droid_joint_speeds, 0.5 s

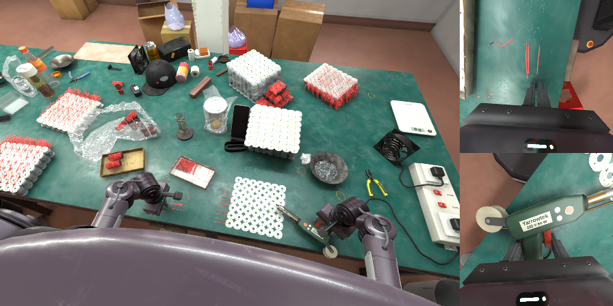R joints -10 11 9 86 -46 -72 78, 363 -294 764, 0 1 -100, 65 76 0, 54. L joints -19 15 12 92 -49 -67 131, 314 320 764, 1 0 -100, -100 -1 -1, 5. Torso joints 870. Base. Head 12 58. Camera 120 14 1567, 52 11 -85, 21 -98 0

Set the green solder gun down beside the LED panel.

[0.00, 0.00, 0.00, 0.00, 0.00, 0.00, 0.00, 0.39, 0.00, 0.00, 0.00, 0.00, 0.00, 0.00, 0.00, 0.93, 0.000, 0.000, 0.000, 0.000, 0.00, 0.00]
